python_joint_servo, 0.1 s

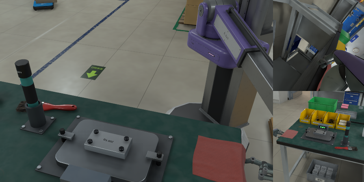R joints -74 74 308 -83 -81 15, 469 669 760, 70 -71 -12, 70 71 -9, 80, tips 15 0 122, 24 95 122, 6 95 123, -9 31 79, -18 32 71. Torso joints 526. Camera 1022 979 1425, -39 -73 -56, -89 46 1
arm.servo_j([-1.299, 1.294, 0.308, -1.457, -1.406, 0.258])
arm.gripper.move(0.080)
arm.move_thumb(0.015, 0.000, 0.122)
arm.move_index(0.024, 0.095, 0.122)
arm.move_middle(0.006, 0.095, 0.123)
arm.move_ring(-0.009, 0.031, 0.079)
arm.move_little(-0.018, 0.032, 0.071)
torso.move(0.526)

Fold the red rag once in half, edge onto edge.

arm.servo_j([-1.292, 1.292, 0.303, -1.462, -1.391, 0.258])
arm.gripper.move(0.081)
arm.move_middle(0.006, 0.096, 0.123)
arm.move_ring(-0.009, 0.031, 0.078)
arm.move_little(-0.018, 0.033, 0.070)
